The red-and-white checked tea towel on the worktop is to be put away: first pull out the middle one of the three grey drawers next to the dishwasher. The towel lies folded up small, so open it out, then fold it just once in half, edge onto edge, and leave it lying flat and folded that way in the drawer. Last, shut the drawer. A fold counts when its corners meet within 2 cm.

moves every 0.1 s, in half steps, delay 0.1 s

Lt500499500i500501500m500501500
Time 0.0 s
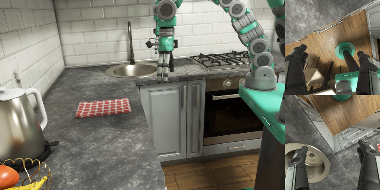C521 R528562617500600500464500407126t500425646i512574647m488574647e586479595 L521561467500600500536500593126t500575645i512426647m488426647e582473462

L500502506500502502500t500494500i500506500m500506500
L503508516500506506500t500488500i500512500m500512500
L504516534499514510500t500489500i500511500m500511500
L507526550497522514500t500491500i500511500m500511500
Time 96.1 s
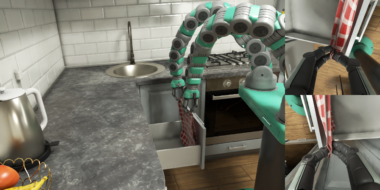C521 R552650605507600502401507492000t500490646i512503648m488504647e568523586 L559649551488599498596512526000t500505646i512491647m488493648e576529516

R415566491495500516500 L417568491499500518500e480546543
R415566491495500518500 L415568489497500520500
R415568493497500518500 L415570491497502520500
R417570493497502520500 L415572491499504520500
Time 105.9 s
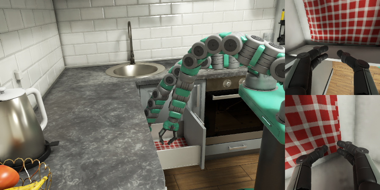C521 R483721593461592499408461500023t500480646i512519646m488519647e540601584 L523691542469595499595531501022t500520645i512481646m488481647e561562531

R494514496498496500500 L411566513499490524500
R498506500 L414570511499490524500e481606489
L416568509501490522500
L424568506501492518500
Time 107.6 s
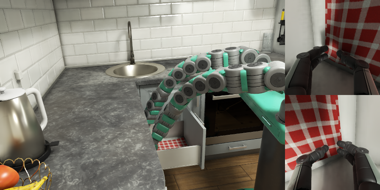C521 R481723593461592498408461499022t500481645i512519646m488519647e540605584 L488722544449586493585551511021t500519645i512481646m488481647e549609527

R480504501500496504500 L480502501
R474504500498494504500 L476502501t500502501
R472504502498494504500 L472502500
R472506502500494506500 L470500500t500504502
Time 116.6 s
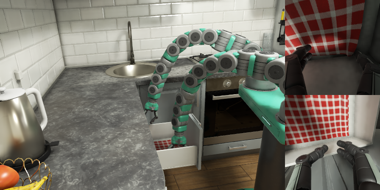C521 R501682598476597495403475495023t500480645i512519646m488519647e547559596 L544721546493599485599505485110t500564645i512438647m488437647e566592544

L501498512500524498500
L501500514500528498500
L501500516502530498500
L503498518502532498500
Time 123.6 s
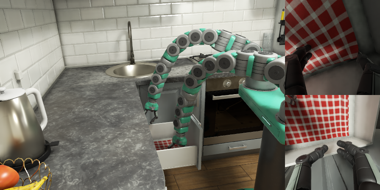C521 R501682598476597495403475495023t500480645i512519646m488519647e547559596 L545723553490599496587507452110t500564645i512438647m488437647e566593544

L493496510500508500500
L495496510500508500500
L495494510500508500500
L495494510500510500500
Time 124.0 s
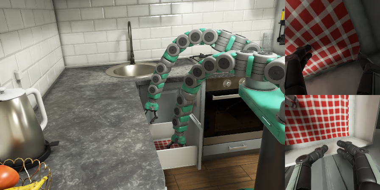C521 R501682598476597495403475495023t500480645i512519646m488519647e547559596 L544722555489599496584507447110t500564645i512438647m488437647e566593544

L494494508500508500500
L496496506500506500500
hold
hold
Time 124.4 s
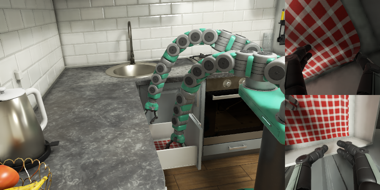C521 R501682598476597495403475495023t500480645i512519646m488519647e547559596 L543721556489599497582507443110t500564645i512438647m488437647e566592545

hold
L498502500500498500500
L498504500500496502500
L496506500500496504500
L496508500498496504500
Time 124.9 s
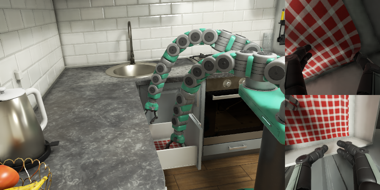C521 R501682598476597495403475495023t500480645i512519646m488519647e547559596 L542722556488599497583508444110t500564645i512438647m488437647e566593545

L498508500
L502506500
L502506498t500500501
hold
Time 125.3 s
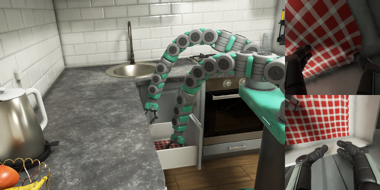C521 R501682598476597495403475495023t500480645i512519646m488519647e547559596 L542723556487599496583508445110t500564645i512438647m488437647e567595546

hold
L502504498500498500500
L504504496500496500500
L506502492502494500500
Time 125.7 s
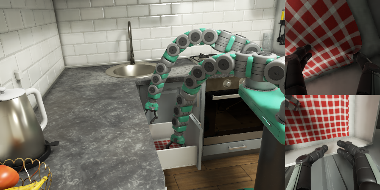C521 R501682598476597495403475495023t500480645i512519646m488519647e547559596 L543723556488599495584508446109t500563646i512438647m488437647e567595546

L507502490502494502500
L507502488500494502500
L507504490500494500500t500501499
L507504490500494500500
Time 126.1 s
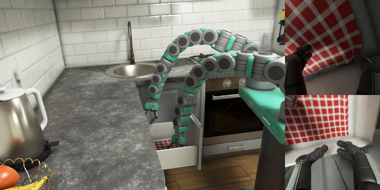C521 R501682598476597494403475495023t500480645i512519646m488519647e547559596 L544723554488599495586508450109t500563646i512438647m488437647e567594545

L509502489500494502500t500502499
L509502489500492502500
L507502490500492500500t500503500
L507502490500494500500
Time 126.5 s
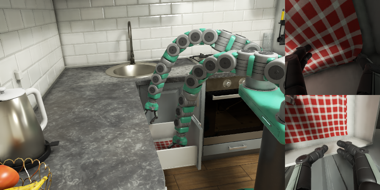C521 R501682598476597494403475495023t500480645i512519646m488519647e547559596 L545723552488599494589508455109t500563645i512438647m488437647e568594545

L509502489500494500500
L510502491500494500500
L508502492502494502500
L506502494502494502500
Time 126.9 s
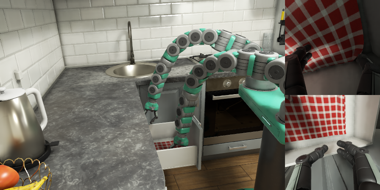C521 R501682598476597495403475495023t500480645i512519646m488519647e547559596 L547723549488599494591508459110t500565645i512438647m488437647e568593544

L502502496t500501500
L500502498
hold
hold
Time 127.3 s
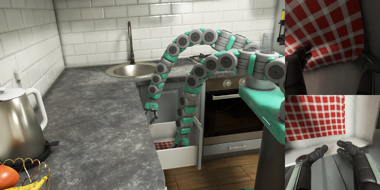C521 R501682598476597495403475495023t500480645i512519646m488519647e547559596 L548723549488599494592508461110t500565645i512438647m488437647e568593543

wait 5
Lt500501500
Lt500500499e494502500
Lt500500499
Lt500499500
R500500500
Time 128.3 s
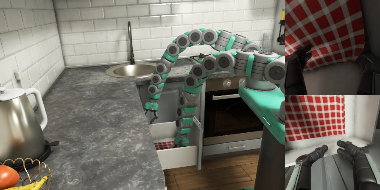C521 R501682598476597495403475495023t500480645i512519646m488519647e547559596 L548724549488599494591508460110t500565645i512438647m488437647e567593543

Le498502492
R500500500 Lt500499501
Le501504486
R500500500
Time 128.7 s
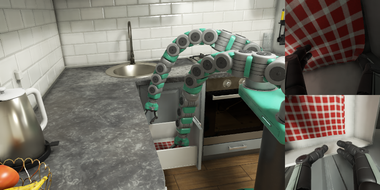C521 R501682598476597495403475495023t500480645i512519646m488519647e547559596 L548723549488599493591509460110t500564645i512438647m488437647e567593543

Le499504484
R500500500
hold
R500500500 Lt500499501
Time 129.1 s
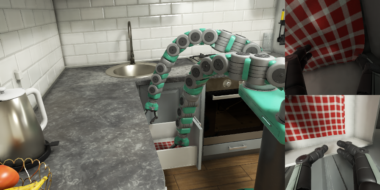C521 R501682598476597495403475495023t500480645i512519646m488519647e547559596 L548723549488599494591509460110t500565645i512438647m488437647e567593540

hold
R500500500e493498490
Re493498490
Re493498488
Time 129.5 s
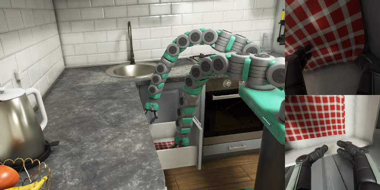C521 R501682598476597495403475495023t500480645i512519646m488519647e547559596 L548723549488599494591508460110t500564646i512438647m488437647e567593540

Re493500486 Lt500499500
Re495500482
Re495500480
Re497502478
Re499504476
Re502506474
Re506508472 Lt500498500
Re508510471
Re514512469
Re518516469
R500502500e522520469
R494512496500500502500e524532469 L498500500
R487528489500498506500e522548469 L498496500
R487562485503496510500e520576471 L496492500
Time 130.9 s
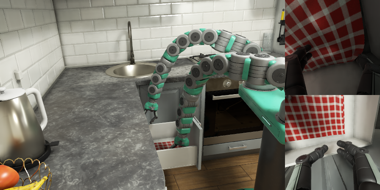C521 R498682596474596493404474495023t500480645i512519646m488519647e548561595 L547723549488599494591508460110t500564645i512438647m488437647e567593540

R485592483503494516500e515600481 L496490502
R474600473503492520500e508606496 L496488502t500501500
R464590470505494520500e505600512 L496488502
R456582470505496518500e509602520 L496490502
